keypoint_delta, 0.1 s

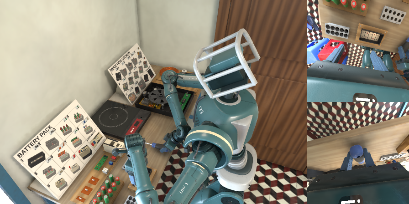R 14 1029 841, -49 85 22, -41 0 -91, 32. L -103 886 587, 0 100 1, 40 -1 91, 80. Base. Camera 1856, -3 64 77, 100 4 0

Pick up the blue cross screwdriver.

R493464510504509469529509529 L500500500
